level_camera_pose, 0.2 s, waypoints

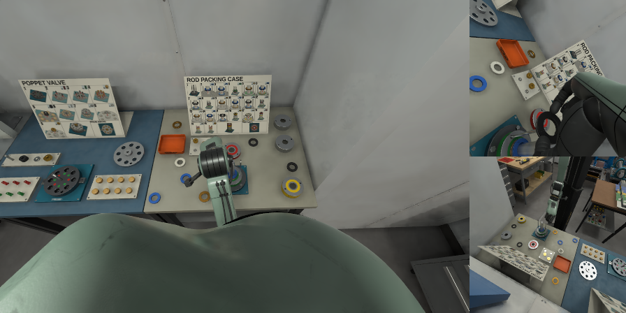R -66 672 394, 22 97 11, -39 -2 92, 28, tips 23 24 130, 22 88 131, 8 54 75, -14 52 67. Base. Head 34 58. Camera 880, 0 85 53, 100 0 0
R484668349522597511461498592028t500500500i500500500m500500500r500500500 B500500500 E500500

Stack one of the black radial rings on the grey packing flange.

R492669352525596516450498587012t501515495i502485494m500499501 E499500
